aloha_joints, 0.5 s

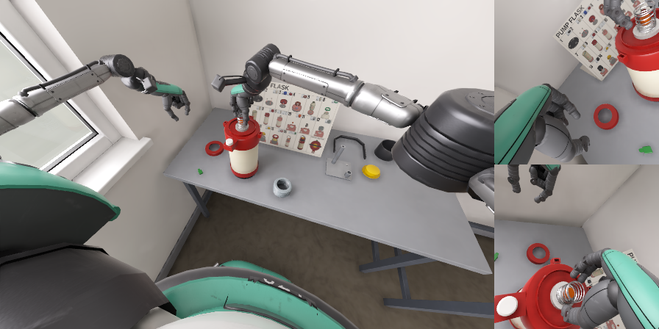R joints 91 -6 -89 59 73 -56 23, 545 205 1000, -1 -1 -100, 70 72 -2, 43, tips 15 17 124, 24 76 126, 6 76 125, -10 41 64, -22 40 58. L joints 46 79 -42 91 92 -55 -16, 517 433 981, 0 -1 -100, -93 36 0, 17, tips 15 -25 124, 16 -69 125, 6 -44 74, -10 -40 66, -22 -39 60. Torso joints 296. Base. Head 19 48. Camera 106 26 1344, 58 22 -79, 32 -95 -2
[0.806, 1.387, -0.733, 1.595, 1.604, -0.956, -0.271, 0.18, 0.015, -0.025, 0.124, 0.016, -0.069, 0.125, 0.006, -0.044, 0.074, -0.010, -0.040, 0.066, -0.022, -0.039, 0.060, 1.591, -0.101, -1.557, 1.030, 1.282, -0.970, 0.407, 0.45, 0.015, 0.017, 0.124, 0.024, 0.076, 0.126, 0.006, 0.076, 0.125, -0.010, 0.041, 0.064, -0.022, 0.040, 0.058, 0.296, 0.000, 0.000, 0.000, 0.330, 0.839]

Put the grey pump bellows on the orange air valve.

[0.804, 1.385, -0.735, 1.593, 1.602, -0.954, -0.273, 0.18, 0.015, -0.024, 0.124, 0.015, -0.069, 0.125, 0.006, -0.044, 0.073, -0.010, -0.040, 0.066, -0.021, -0.039, 0.060, 1.660, -0.104, -1.522, 1.026, 1.336, -1.028, 0.390, 0.45, 0.015, 0.017, 0.124, 0.024, 0.076, 0.126, 0.006, 0.076, 0.125, -0.010, 0.041, 0.066, -0.021, 0.039, 0.059, 0.297, 0.000, 0.000, 0.000, 0.330, 0.839]
